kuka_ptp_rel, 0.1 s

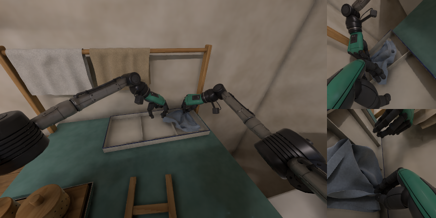R joints 73 26 -40 41 93 -67 -90, 715 -204 33, 40 14 -90, 17 96 22, 0, tips 16 43 124, 25 53 126, 6 44 123, -10 43 57, -22 41 51. L joints 91 17 -78 62 97 -63 -42, 618 -30 80, 13 2 -99, -17 98 0, 35, tips 15 -22 124, 24 -71 125, 6 -72 125, -10 -41 66, -21 -39 60. Torso joints 242. Base. Head -6 26. Camera 149 -9 424, 83 -9 -55, -10 -100 1

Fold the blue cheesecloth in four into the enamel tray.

R: PTP_REL {A1 0.06, A2 -0.07, A3 0.01, A4 -0.21, A5 0.02, A6 -0.02, A7 -0.12}
L: PTP_REL {A1 -0.02, A2 -0.53, A3 0.03, A4 -0.86, A5 0.05, A6 -0.02, A7 -0.38}
L: GRIP(34.9)
